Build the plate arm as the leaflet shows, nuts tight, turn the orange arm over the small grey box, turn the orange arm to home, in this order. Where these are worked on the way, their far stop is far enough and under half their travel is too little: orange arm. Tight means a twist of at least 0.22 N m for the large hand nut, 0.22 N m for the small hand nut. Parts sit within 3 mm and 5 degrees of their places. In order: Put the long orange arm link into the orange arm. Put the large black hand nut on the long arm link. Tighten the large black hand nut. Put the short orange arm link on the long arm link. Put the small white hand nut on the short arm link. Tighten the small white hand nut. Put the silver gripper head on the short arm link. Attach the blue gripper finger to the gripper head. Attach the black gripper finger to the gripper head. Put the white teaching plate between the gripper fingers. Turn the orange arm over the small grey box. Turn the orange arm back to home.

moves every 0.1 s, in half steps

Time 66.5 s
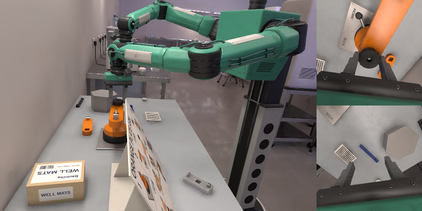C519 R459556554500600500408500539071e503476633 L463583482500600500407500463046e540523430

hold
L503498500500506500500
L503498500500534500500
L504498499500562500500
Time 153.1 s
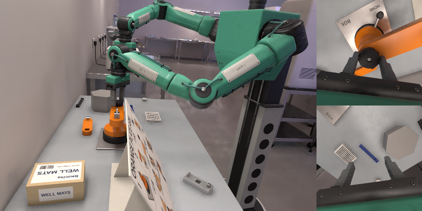C519 R459556554500600500408500539071e503476633 L463585482500600501453501412048e547555450

L503498500500522500500
L504498499500500500500
L504498499
hold
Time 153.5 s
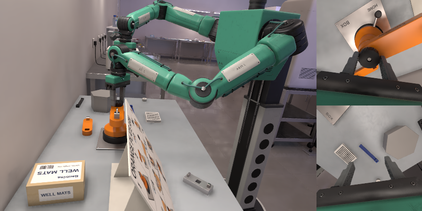C519 R459556554500600500408500539071e503476633 L463585482500600501449501414048e547555450

hold
hold
L504498499500498500522
hold
hold
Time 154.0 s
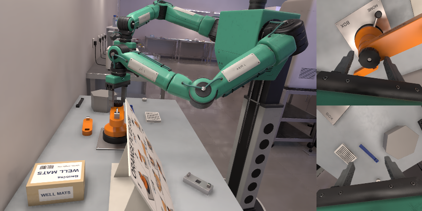C519 R459556554500600500408500539071e503476633 L463585483500600501450501413070e547555450

hold
hold
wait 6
L503488500
L503476500
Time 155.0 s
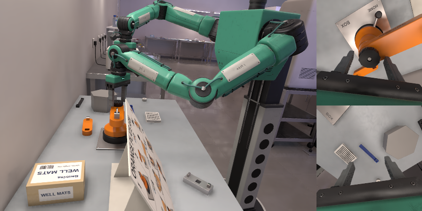C519 R459556554500600500408500539071e503476633 L463583483500600501450501413070e547555450

L501456499
L504440496
L516426491e485466475
L529424484500500500503e492460447
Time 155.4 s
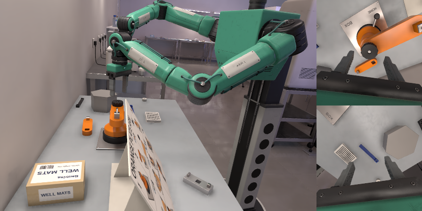C519 R459556554500600499408500539071e503476633 L464571482500600501450500413070e545550448

L551442469500502500500e509466421
L571466459501504499495e528476403
L582484453501504499500e541478394
L585494454501504499500e548474393
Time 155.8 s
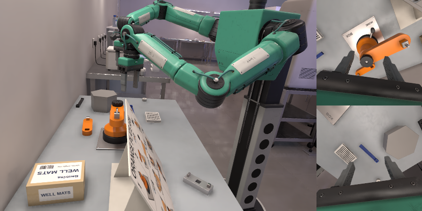C519 R459556553500600500408500539071e503476633 L478564474499600501448500415068e550545429

L587500455501506499500e551464396
L585500456e553454399
L584500455501504499500e555446403
L582502453501504499503e559438407
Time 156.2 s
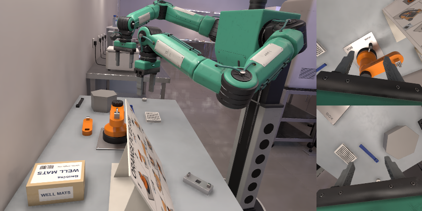C519 R459556554500600500408500539071e503476633 L495565464499600501445500416068e561536407

L585504454500504497500e563438415
L587502455500504497495
L585500454501506499500e573482443
L584500452
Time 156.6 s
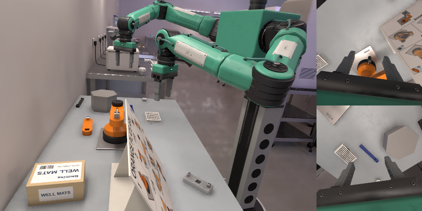C519 R459556553500600500408500539071e503476633 L512565455499600501442500418066e576528392

L582504453500504500500
L581510455499504499500
L578514455499504499500
L578522455
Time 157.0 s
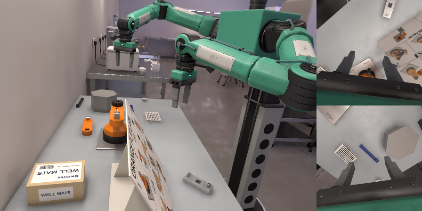C519 R459556553500600500408500539071e503476632 L528568445499600500440500420066e593526382

L575528455500502500503
L574534453500502500497
L572540455
L572544455501502499500
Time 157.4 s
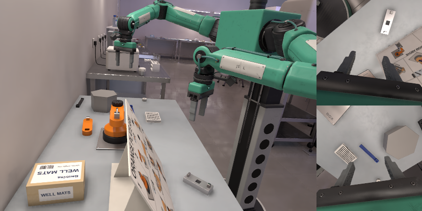C519 R459556553500600500408500539071e503476632 L543576435499600501439500420063e613523376

L571544456
L571540456500502500500
L571540456
L571540456500502500500
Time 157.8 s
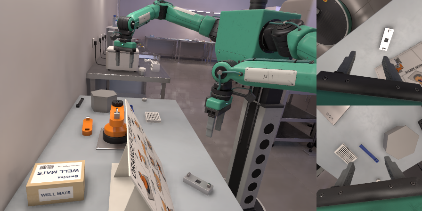C519 R459556553500600500408500539071e503476632 L558585425499600501438500421063e632516374

L571540456499502499503
L568538459499502499500
L562536464500502500500
L555532471500502500495
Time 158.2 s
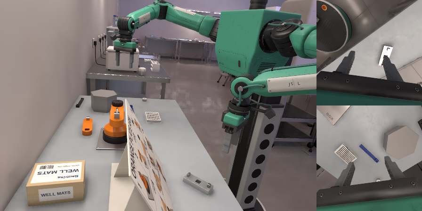C519 R459556553500600500408500539071e503476632 L571593417500600501437500422065e647507375

L540522479
L524512488
L512504495
hold
